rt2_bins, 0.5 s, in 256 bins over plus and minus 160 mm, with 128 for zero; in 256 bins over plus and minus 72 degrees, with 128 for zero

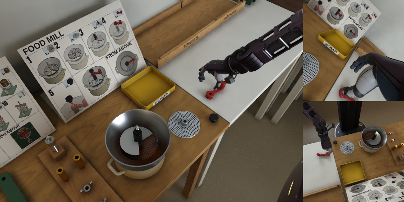R 422 -375 118, 2 5 -100, 99 -11 1, 46, tips 13 10 105, 20 68 106, 6 68 105, -8 34 55, -18 32 50. Base. Camera 189 223 804, 39 -47 -79, -77 -64 0

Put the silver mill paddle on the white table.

0 129 174 163 124 128 128 110 128 128 128 128 128 128 128 128 128 128 128 128 128 128 128 128 128 128
